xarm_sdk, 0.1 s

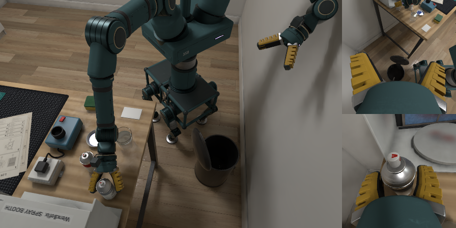R 501 -714 811, 73 -49 -47, -56 -83 0, 63. L 534 -38 1089, -7 -78 -62, -99 13 -5, 87. Camera 805 -652 1585, -46 33 -82, 58 81 0
right.set_servo_cartesian([500.9, -714.2, 811.5, 179.9, -61.8, -34.0])
right.set_gripper_position(618)
left.set_servo_cartesian([534.4, -38.4, 1089.2, -175.8, -51.3, -100.5])
left.set_gripper_position(848)

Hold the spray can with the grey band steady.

right.set_servo_cartesian([500.9, -714.5, 811.6, 179.8, -61.9, -33.9])
right.set_gripper_position(522)
left.set_servo_cartesian([534.4, -38.5, 1089.1, -175.9, -51.3, -100.5])
